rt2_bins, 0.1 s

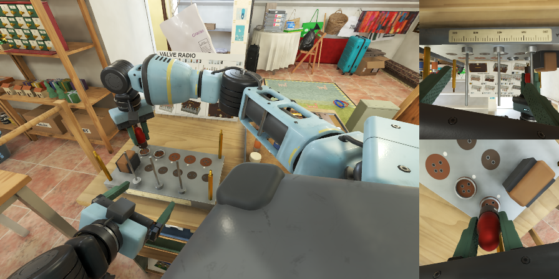R 612 -307 943, 0 0 -100, 26 97 0, 30. L 411 -170 954, 33 -83 -45, 94 26 20, 110. Base. Head -55 40. Camera 164 -70 1317, 44 -63 -64, -82 -57 0

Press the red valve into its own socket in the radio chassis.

0 128 128 127 128 128 128 198 128 128 128 128 128 128 0 128 128 128 128 128
